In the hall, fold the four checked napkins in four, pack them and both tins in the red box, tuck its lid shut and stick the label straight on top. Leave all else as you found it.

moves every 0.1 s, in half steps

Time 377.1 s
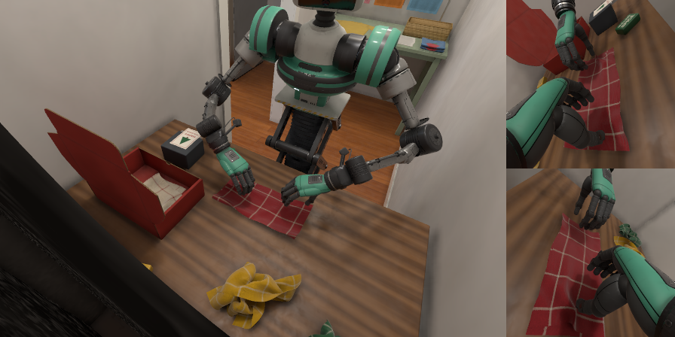C545 R496661390511599489571484432054t515512624i521581626m504581625r488582621l472584609e466630492 L540661377484599503597516482055t515488624i521419625m504418625r488419622l473416609e642626412

R497480446507498507500 L482480517497506488500
R496478445507498510500 L483480514498504489500
R498482455506498508500 L485482510499504491500
R500490476
hold
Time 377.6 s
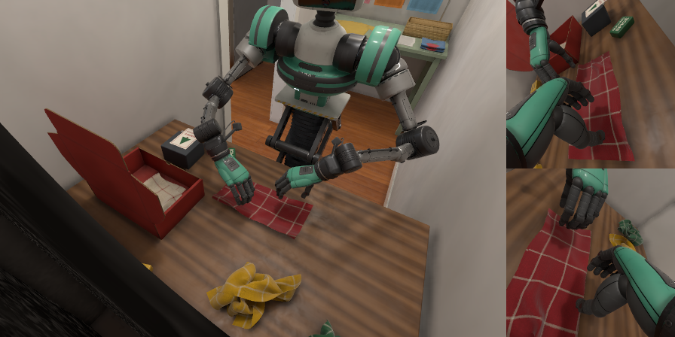C545 R495657379506600495573493433054t515512624i521581626m504581625r488582621l472584609e469624477 L537657380493600501597507478055t515488624i521419625m504418625r488419622l473416609e637625408

R499498503
R499498503
R505502497501500502500 L492502506500502500500
R518510490502498503500 L474510515501506497500
R528514484502496503500 L460516523499510496500
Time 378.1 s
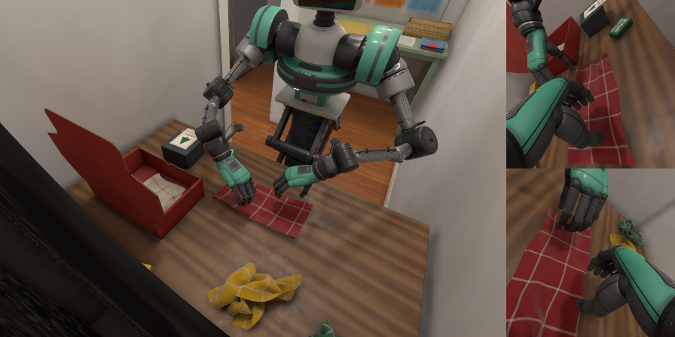C545 R497658378504600496574494433054t515512624i521581626m504581625r488582621l472584609e470624476 L535658382494600502597506476055t515488624i521419625m504418625r488419622l473416609e635626408

R531516481502494503500 L457516525498512497500
R532516483502494503500 L455516526498512497500
R532516483502496503500 L455516526498512497500
R531514481501496502500 L456516528499512496500
R532516483502496503500 L457516525499512496500
